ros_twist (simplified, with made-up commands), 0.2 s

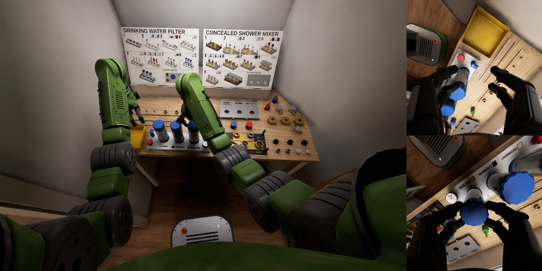R 563 -13 173, 0 -1 -100, 66 75 0, 38, tips 19 -27 146, 18 27 146, -18 26 146, -18 -26 146. L 612 244 215, 0 0 -100, 94 33 0, 58, tips 19 37 147, 18 -37 146, -18 -37 147, -18 36 146. Base. Camera 105 -7 846, 50 -6 -86, -12 -99 0

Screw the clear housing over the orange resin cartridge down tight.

right_twist: {linear: {x: 0.001, y: -0.002, z: -0.002}, angular: {x: 0.00, y: -0.01, z: -1.84}}
right_gripper: {position: 0.024}
right_thumb: {thumb_x: 0.000, thumb_y: 0.000, thumb_z: 0.000}
right_index: {index_x: 0.000, index_y: 0.000, index_z: 0.000}
right_middle: {middle_x: 0.000, middle_y: 0.000, middle_z: 0.000}
right_ring: {ring_x: 0.000, ring_y: 0.000, ring_z: 0.000}
left_twist: {linear: {x: -0.001, y: -0.002, z: 0.001}, angular: {x: 0.00, y: 0.00, z: 0.00}}
left_gripper: {position: 0.059}
left_thumb: {thumb_x: 0.000, thumb_y: 0.000, thumb_z: 0.000}
left_index: {index_x: 0.000, index_y: 0.000, index_z: 0.000}
left_middle: {middle_x: 0.000, middle_y: 0.000, middle_z: 0.000}
left_ring: {ring_x: 0.000, ring_y: 0.000, ring_z: 0.000}
cmd_vel: {linear: {x: 0.000, y: 0.000}, angular: {z: 0.00}}
